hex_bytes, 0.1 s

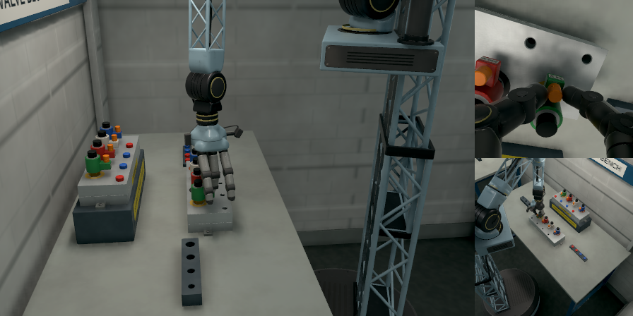R -72 563 1139, 3 100 -6, 34 -7 -94, 14, tips 0 -19 176, 30 95 175, 0 19 179, -30 94 176. Base. Camera 684, 0 39 92, 100 -1 0

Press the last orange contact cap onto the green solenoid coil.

7FB80778F8277FB7FED148007D48018008767B280081C7FC8008907A5800800800
